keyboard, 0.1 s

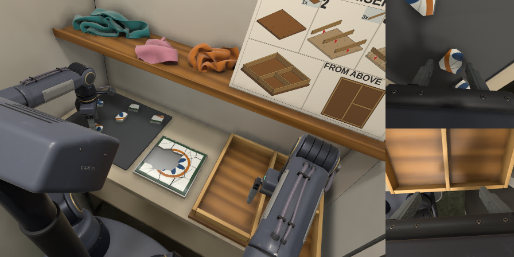R 274 544 278, 0 100 0, 91 0 -41, 110. L -323 677 673, 0 100 0, 21 0 -98, 60. Base. Camera 717, 8 70 71, 99 -12 0

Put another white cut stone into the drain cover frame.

L> f2
